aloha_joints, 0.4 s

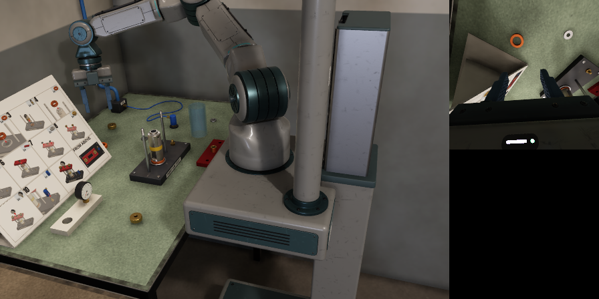R joints -126 -67 -109 82 -54 78 72, 609 -145 152, -9 14 -99, -81 -59 -1, 56. Torso joints 554. Base. Camera -162 836 671, 30 -81 -50, -95 -32 -5
[-2.193, -1.170, -1.900, 1.438, -0.949, 1.360, 1.263, 0.51, 0.554, 0.000, 0.000, 0.000]

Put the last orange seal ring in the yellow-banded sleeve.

[-2.279, -1.290, -2.008, 1.316, -0.996, 1.282, 1.223, 0.51, 0.555, 0.000, 0.000, 0.000]
